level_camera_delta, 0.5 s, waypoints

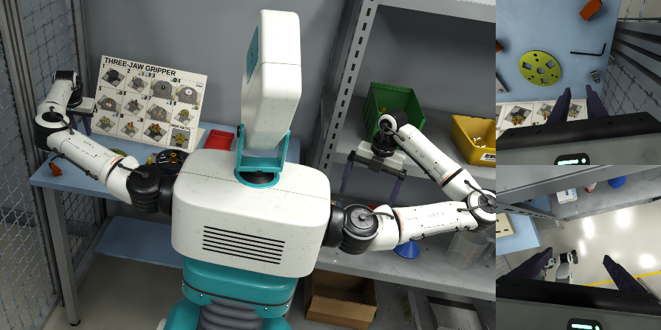R 448 786 997, 0 100 0, 88 0 -47, 128. L -489 873 1332, -2 93 38, -100 -3 1, 38. Base. Camera 969, 7 58 81, 99 -12 0

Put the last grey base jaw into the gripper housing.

R500500500500500501500 L441530521512468497500 B500500500
